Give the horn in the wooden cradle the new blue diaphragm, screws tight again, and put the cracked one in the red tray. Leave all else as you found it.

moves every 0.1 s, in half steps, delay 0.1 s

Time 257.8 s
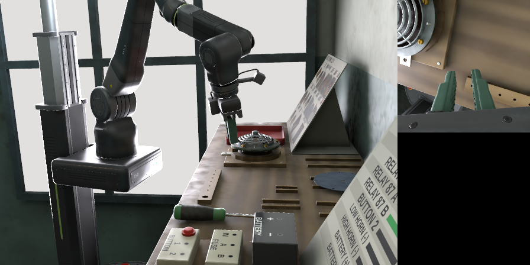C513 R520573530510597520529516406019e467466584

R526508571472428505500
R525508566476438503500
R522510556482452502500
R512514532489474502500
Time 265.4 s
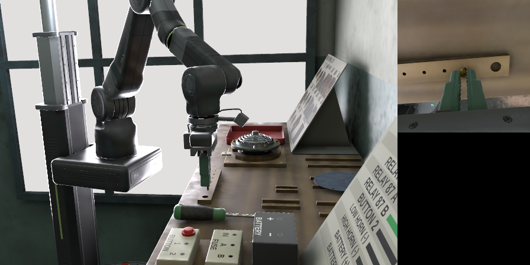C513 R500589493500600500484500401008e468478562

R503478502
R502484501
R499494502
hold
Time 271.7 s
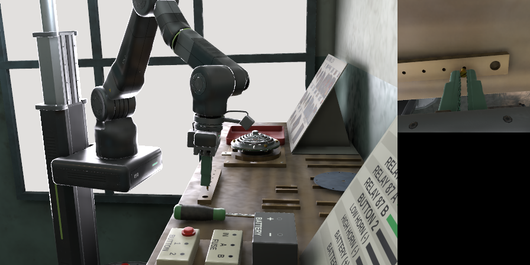C513 R500589493492600501484500401008e471480561

R499502502
hold
R499502502
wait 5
R499502502
hold
hold
R499496502
R499488502
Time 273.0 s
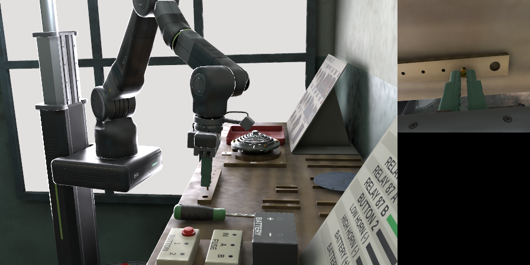C513 R500589492492600501484500401008e471480561

R499478502
R502476501
R502484501
hold
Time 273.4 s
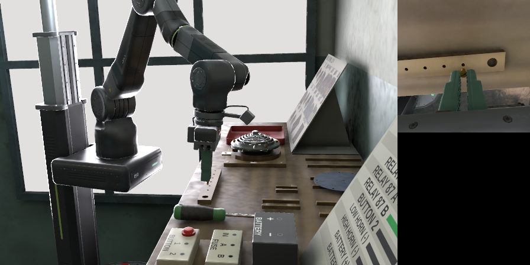C513 R500586492492600501484500401008e470479562

hold
hold
R498506503
R497514505
R497512505
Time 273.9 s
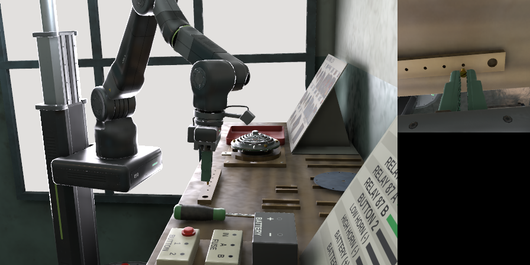C513 R500587492492600501484500401008e470479562

R498508503
R499506502
R501504503
R501502503
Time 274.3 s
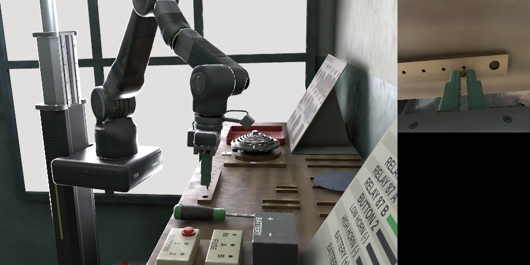C513 R500589493492600501484500401008e471480561

R501502503
R499502502
hold
R498502503
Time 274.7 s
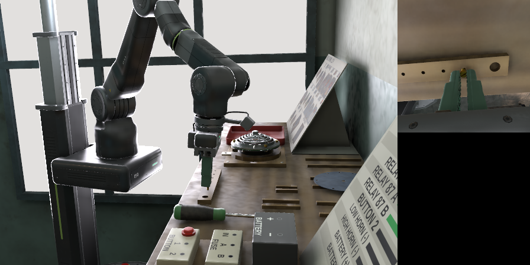C513 R500590492492600501484500401008e471480561

hold
hold
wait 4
R501502503
R501506503500500500514
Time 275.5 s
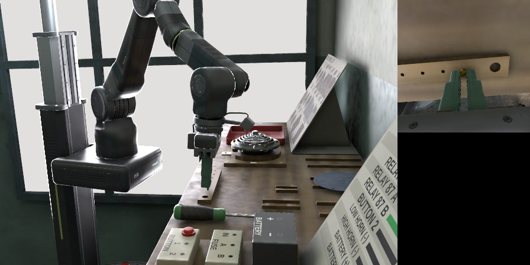C513 R500590492492600501484500401008e471480561

R501504503500500500511
hold
hold
hold
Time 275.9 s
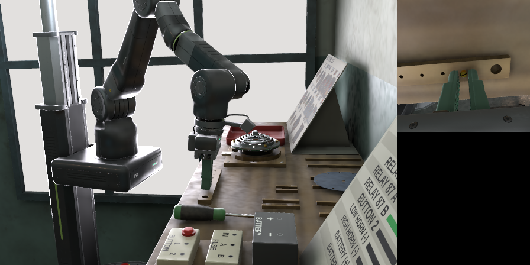C513 R500591493492600501484500401022e471481561

R499498502
hold
hold
hold
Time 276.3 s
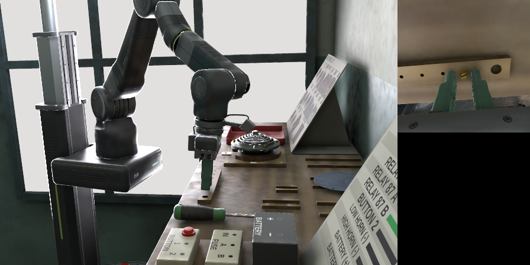C513 R500591493492600501484500401019e471481561

R499486502
R503474507500504500500
R523466533498518499500
R548464560497534498500
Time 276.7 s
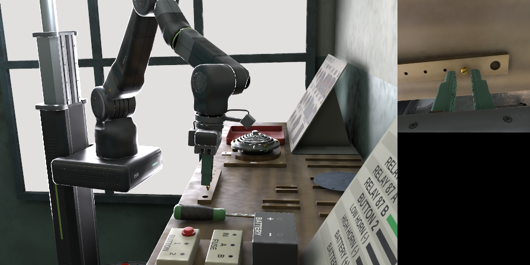C513 R503587495492600501478500402019e471478564

R563464580497544498500
R569468589498548496500
R571472591498550496500
R569474589498550496500
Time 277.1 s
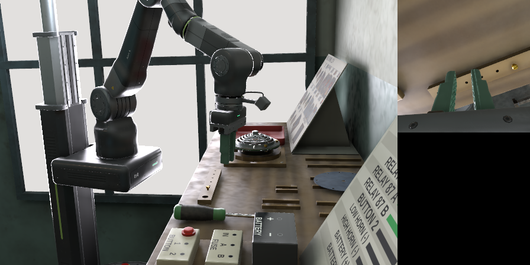C513 R518580514495600501445498416019e474472576

R569478589498550496500
R569484587498552496500
R571492588499552494500
R569496587499550494500
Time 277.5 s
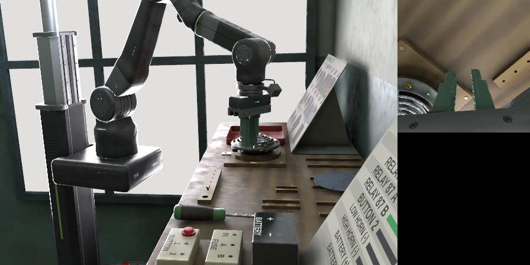C513 R533576533498600500417499444019e477470587

R558498574499542497500
R542500556499532497500
R522504528
R505506506501504498500
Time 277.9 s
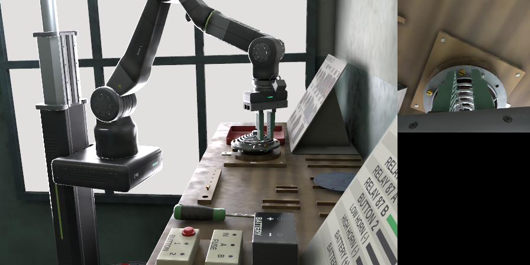C513 R543577545500600500406500465019e480470593

R498504499
R497500501500500500500
hold
hold
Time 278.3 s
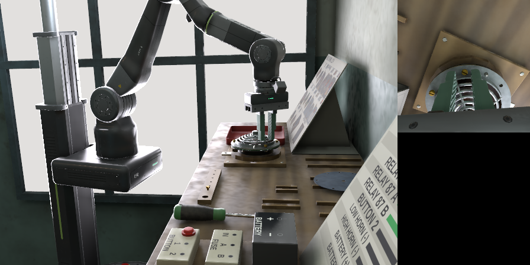C513 R543578545500600500406500465019e480470593

hold
hold
R498500499
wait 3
R498510499
R498520496
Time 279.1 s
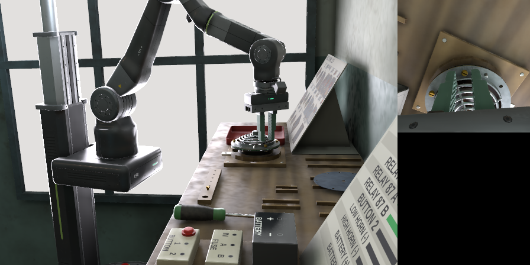C513 R543578545500600500406500465019e481470592

R498520496
R498516499500500500481
hold
hold
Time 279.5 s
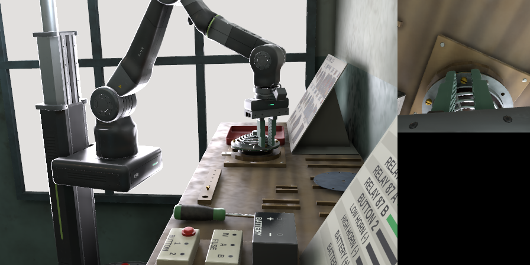C513 R543582544500600500406500465019e483472591

hold
hold
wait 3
R499494502
R499490502
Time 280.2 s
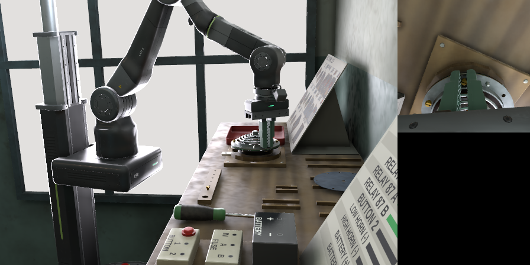C513 R543582544500600500406500465008e482472591

R499484502
R497482501
R497488501
hold
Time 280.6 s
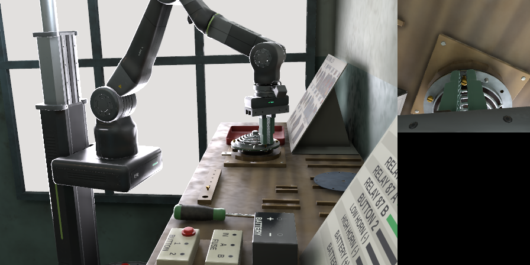C513 R543579544500600500406500465008e481471592

R499498502
hold
R499496502
R499482502
R493468495500496500500
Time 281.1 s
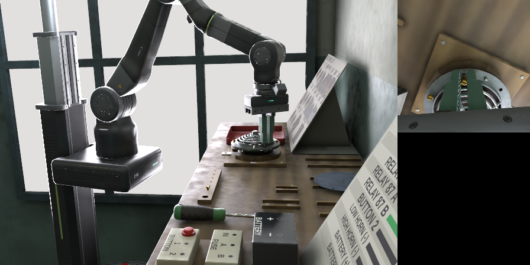C513 R543578544500600500406500465008e481470592

R470472467500478500500
R443488434500458500500
R427500413500446500500
R418504407500440500500
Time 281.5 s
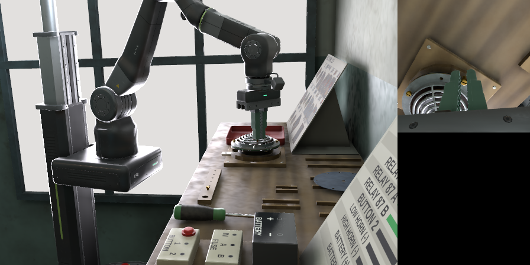C513 R533574531500600500419500441008e475469587

R417516409498438499500
R418526411497438501500
R419532413499438502500
R424534416499438502500
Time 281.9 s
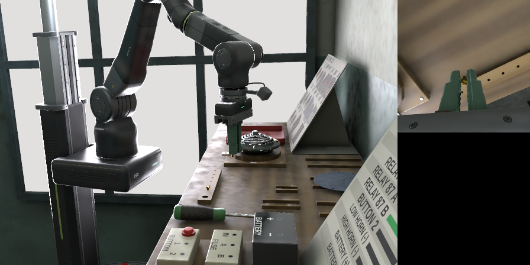C513 R515580511500600500456500410008e471471575

R435532428497448501500
R450528446498462499500
R473520472500480500500
R491512492
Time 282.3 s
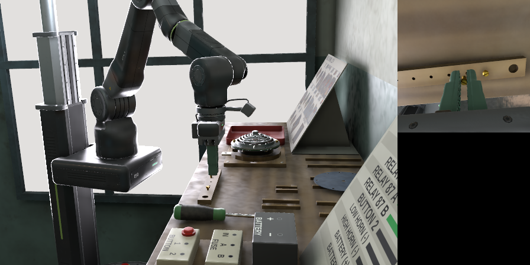C513 R504586498501600501484501401008e469475566

R499504502
hold
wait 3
R499498504
hold
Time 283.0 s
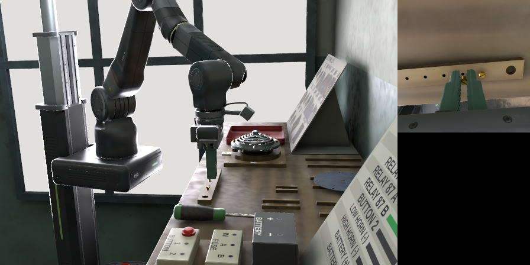C513 R504587498500600500484500401008e469476566

hold
R501498503
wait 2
R498502503
R496506502
R496506502
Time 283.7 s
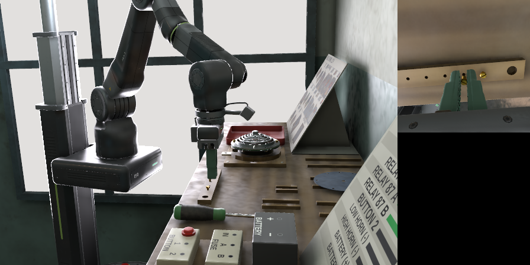C513 R504588499500600500484500401008e469476566

R498504503
R499504502
hold
R499502502
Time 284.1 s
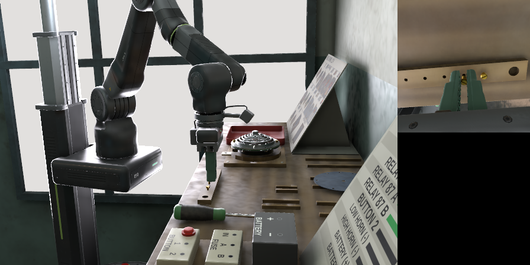C513 R504589499500600500484500401008e469476565

hold
R501500503
R501500503
R501500503
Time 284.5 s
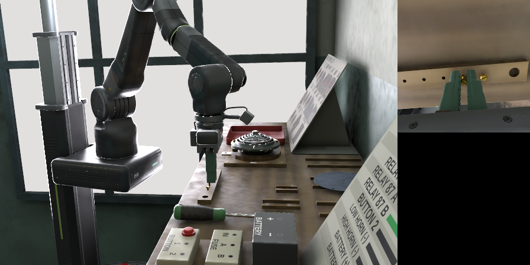C513 R504590499500600500484500401008e470477565

R499500504
hold
R499500502
hold
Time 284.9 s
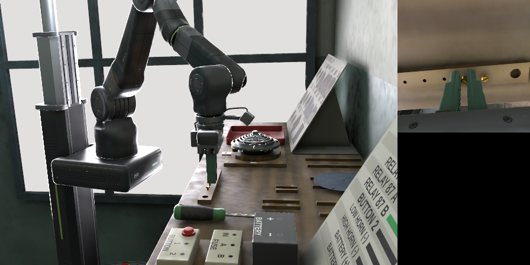C513 R504590499500600500484500401008e470477565

R499498502
hold
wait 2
R499502502
R497504501500500500514
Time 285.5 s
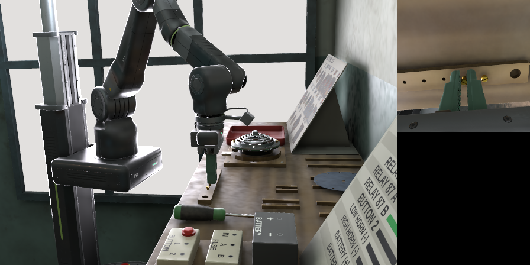C513 R504590499500600500484500401008e470477565

R496504502500500500511
hold
R499498502
hold
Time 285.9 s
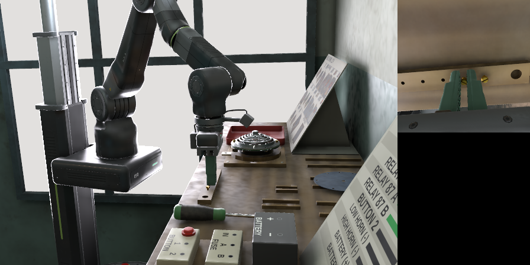C513 R504591499500600500484500401014e470477565

hold
hold
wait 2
R499486502
R503474507
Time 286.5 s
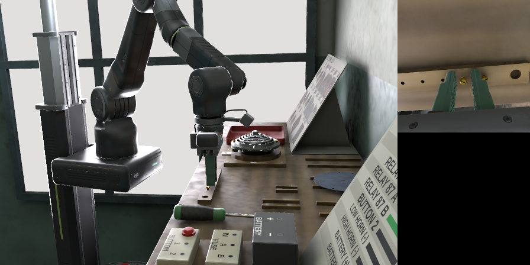C513 R504590499500600500484500401019e470477565

R523468530
R546466556
R561470574
R566474580
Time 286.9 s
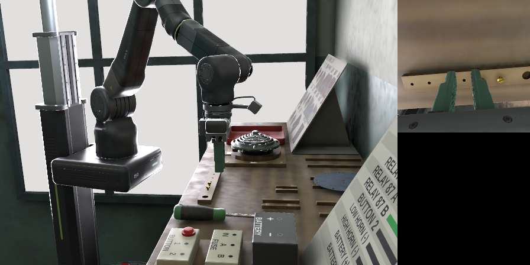C513 R513583509500600500484500401019e471473573

R567474583
R566472584
R568474584
R571474583
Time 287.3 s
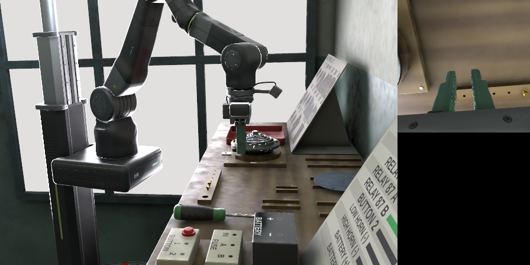C513 R528578527500600500484500401019e475469585

R573480585
R572484586
R570492585
R566498580500502500500
